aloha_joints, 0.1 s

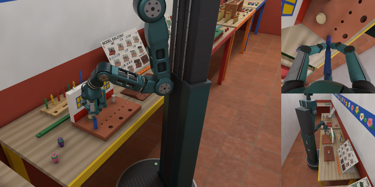R joints 8 -17 134 -22 -81 -148, 319 -75 123, 3 0 -100, -72 69 -2, 13, tips 0 -14 152, 13 7 153, -14 8 152. Torso joints 730. Base. Camera 424 821 774, -30 -79 -53, -94 35 0
[0.145, -0.298, 2.330, -0.380, -1.417, -2.579, 0.09, 0.000, -0.014, 0.152, 0.013, 0.007, 0.153, -0.014, 0.008, 0.152, 0.730, 0.000, 0.000, 0.000]

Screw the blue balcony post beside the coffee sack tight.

[0.145, -0.298, 2.330, -0.381, -1.417, -2.579, 0.00, 0.000, -0.011, 0.152, 0.008, 0.005, 0.152, -0.012, 0.007, 0.152, 0.730, 0.000, 0.000, 0.000]
